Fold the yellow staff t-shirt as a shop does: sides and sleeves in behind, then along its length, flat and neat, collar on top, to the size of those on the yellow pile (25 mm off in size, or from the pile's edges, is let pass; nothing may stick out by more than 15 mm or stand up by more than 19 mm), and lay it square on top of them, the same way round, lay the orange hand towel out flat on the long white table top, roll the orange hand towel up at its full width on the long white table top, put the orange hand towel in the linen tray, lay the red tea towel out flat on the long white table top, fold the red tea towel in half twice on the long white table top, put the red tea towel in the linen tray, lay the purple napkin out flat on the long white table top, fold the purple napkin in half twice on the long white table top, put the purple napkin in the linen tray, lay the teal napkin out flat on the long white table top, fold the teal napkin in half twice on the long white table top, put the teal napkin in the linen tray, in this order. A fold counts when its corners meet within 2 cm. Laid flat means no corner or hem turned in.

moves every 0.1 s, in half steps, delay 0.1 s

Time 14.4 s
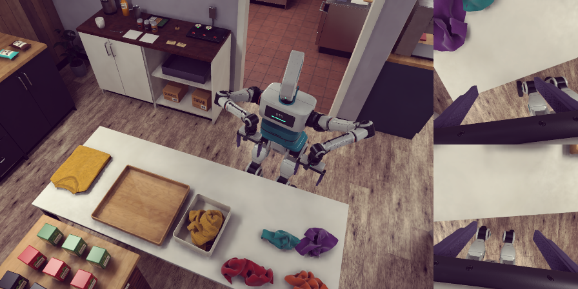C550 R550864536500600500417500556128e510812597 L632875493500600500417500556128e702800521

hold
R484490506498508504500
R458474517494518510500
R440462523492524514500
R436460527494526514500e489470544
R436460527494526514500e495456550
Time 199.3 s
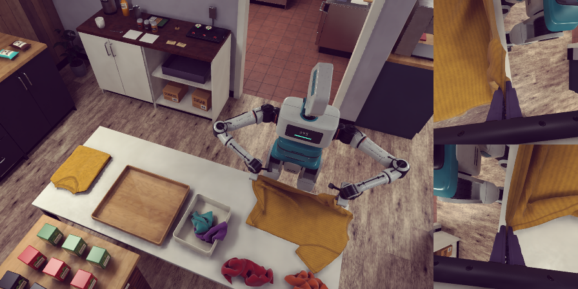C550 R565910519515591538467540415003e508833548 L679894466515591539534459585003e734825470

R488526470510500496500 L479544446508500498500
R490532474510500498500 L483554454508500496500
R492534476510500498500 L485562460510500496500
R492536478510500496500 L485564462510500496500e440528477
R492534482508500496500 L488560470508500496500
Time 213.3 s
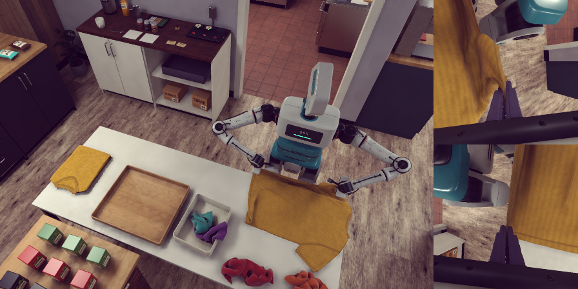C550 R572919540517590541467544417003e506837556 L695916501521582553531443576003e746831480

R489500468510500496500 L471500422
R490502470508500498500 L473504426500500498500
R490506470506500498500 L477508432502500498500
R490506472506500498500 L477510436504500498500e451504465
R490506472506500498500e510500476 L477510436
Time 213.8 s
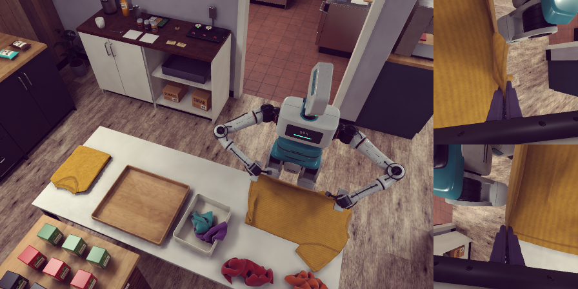C550 R569920531519585549469552421003e508839549 L688917480522581555530441575003e733833470

R490506470506500498500 L477508434502500498500
R490508472508500498500 L477510436504502498500
R492512474508500498500 L477514442504508498500
R492514474508500496500 L475518446504512498500
R492516476510500496500 L477518446504514498500
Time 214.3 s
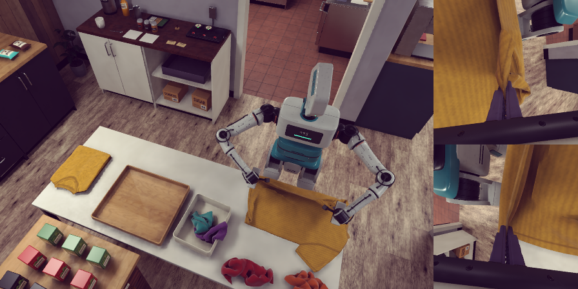C550 R566923523522581555470559425003e512841542 L681920463525578557532437571003e717837463

R494518476510500496500 L477518446504516498500
R494518478508500498500 L477518446504516496500
R494516480508500498500 L479516452502514496500
R496510488 L488510472500508498500
hold
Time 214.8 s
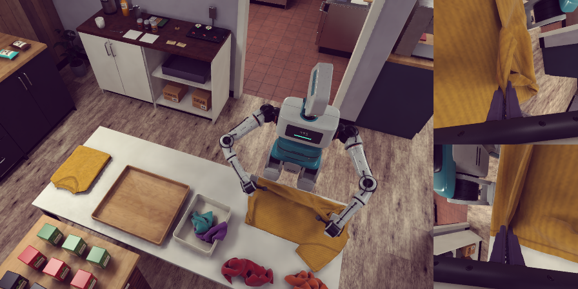C550 R564927518524575562472566431003e517845536 L675924450535574557539433563003e698843460

hold
hold
L500500498
hold
hold
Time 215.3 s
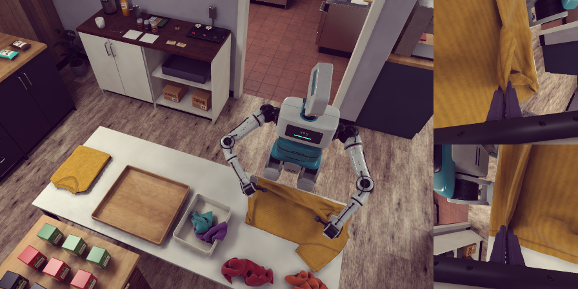C550 R565927517524575562472566430003e517845536 L675924449535575557539434564003e698843460

hold
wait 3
R496500496502500498500 L498500494502502500500
R494500492504500498500 L496500486504502498500
R494502490506500498500 L496500484504500498500
R494502490504500498514 L496500486504500498514
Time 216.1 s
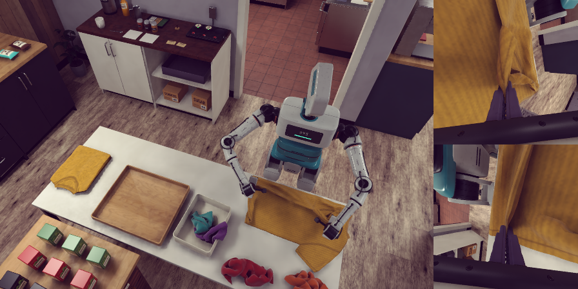C550 R564927516525574563473568432003e518846534 L674924447536573558539432562003e693844460

R496500494502500500507 L498502492502500498506
hold
hold
hold
hold
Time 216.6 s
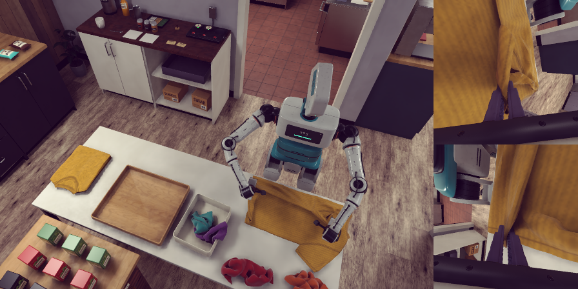C550 R563927515525572564473569433010e519846534 L674925446536572559538431562010e690845460

R500500500500500500497
hold
R500500500500500500506
hold
hold
hold
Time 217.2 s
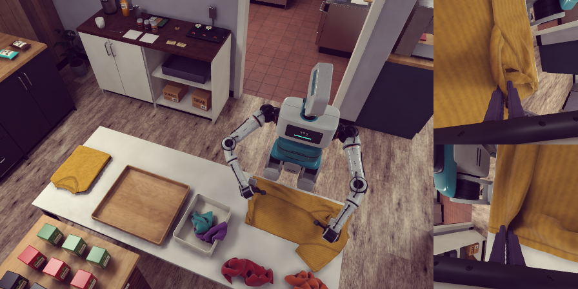C550 R563927515525572564473569433008e519846534 L674925446536572559538431562008e690845460

R500500500500500500508 L500500500500500500509
hold
hold
hold
hold
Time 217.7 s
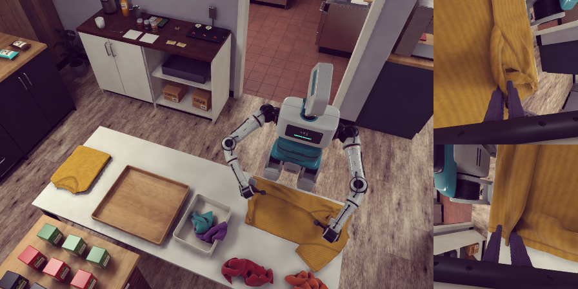C550 R563927515525572564473569433018e519846534 L674925446536572559538431562017e690845460

hold
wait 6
R494480482496500502505 L494478486494500504505
R487460464492500502503 L486458472488500508503e520456490
R483452456492500502500e500466488 L481450466484500510500
R483456458492502504505 L482452470484498508505
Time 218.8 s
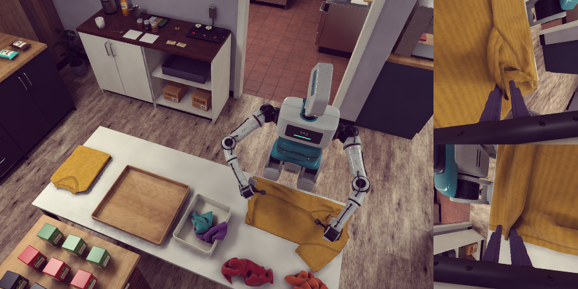C550 R561922510525575561473566430018e519842532 L672919442534577554541436566017e694838459

R491464462492512510500 L486458484484488504500
R499474466490522514505 L492468500484478498503
R501476466490526516500 L494470506484474496500
R499478466490528516500 L494470508484472496500
R499478466490528516500 L494470508484472496500
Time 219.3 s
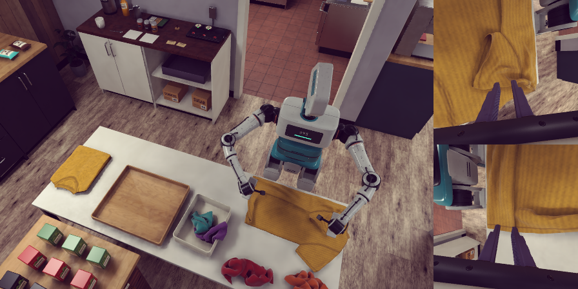C550 R560913500524583551454556431026e517835533 L669909440525586545529449581025e705829459

R499478466490528516505 L494470506484472496505
R499478464490526516500 L492470506484472496500
R499478466492526516500 L492470506484472496500
R499478466490528516500 L494470506484472496500
R499478466490528516505e498472500 L496470506484474496505
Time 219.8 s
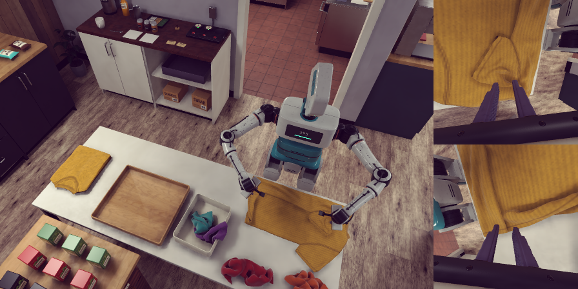C550 R559907490522590537429541442031e516830533 L667900442517592536504463593030e715823461

R497476466490526516500 L494470506484474496500e528476512
R497476468490526516500 L494470506484472496500
R497478468490528516500 L494468504484472496500
R497478468490528516504 L494470504484474496505
R497476464490526516500 L496470504484474496500
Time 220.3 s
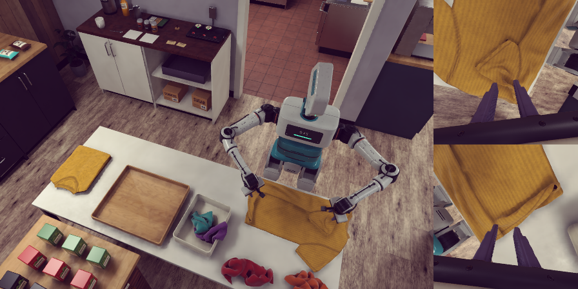C550 R559901481515596523411524461040e517823532 L665892444513596524478479595040e721817464

R495476466490526518503 L496468506484472496500
R495476466490528518500 L496468506484472496500
R497476468490528516500 L494470506484474496504
R495476468490528516500 L494470504484474496500
R495478470492524514500 L496470504486474496500
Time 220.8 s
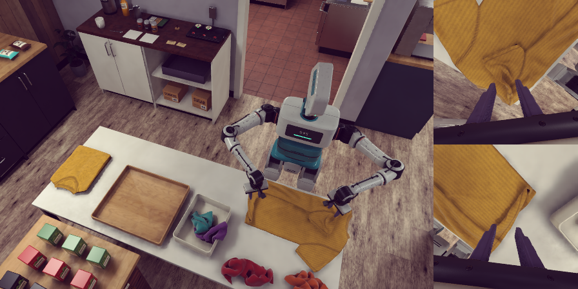C550 R558894472504599512401505485043e520817529 L663884446511599511454495589044e725813467

R498486482494514510500 L498482504492484496500
R500496494498506504505
L500500500500500500500
hold
hold
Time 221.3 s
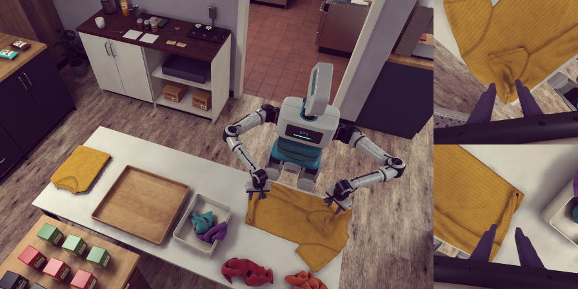C550 R557892469499600508400499494048e521816527 L663880446512599507445501584044e726811467

R500500500500498500497
hold
hold
R496518490494512500504 L512538524498496502489e522508512
R494536480486524500500 L525574546496490506478e544524521
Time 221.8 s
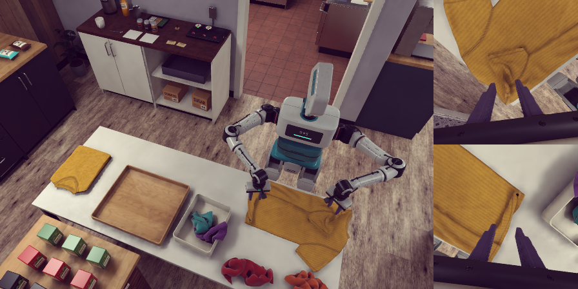C550 R557892468499600508400499494045e521817528 L663881447512599507445501584044e727812468

R492544476484528502500 L529586554494488508500
R492542474484528502510 L527586552494488508474
R490544476486530502500 L527586554494488508500
R490542478486530502503 L527582554494490508489
R492542478484528502500e498510502 L529582552494490506500
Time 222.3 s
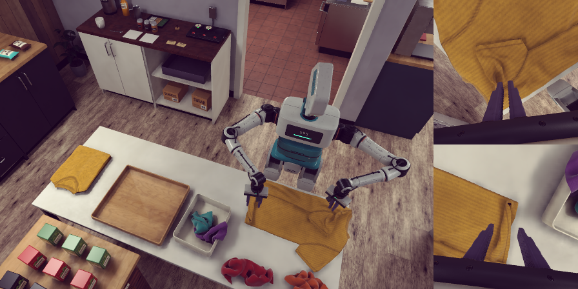C550 R555904462497600495402498522058e519822529 L671905461504600502436501577001e741822476

R492538478484524502500e498510502 L529580548496490506500e532526527
R496522486490514502500 L523564532498492504500
R498508496 L516544512
L516538504
L518536500
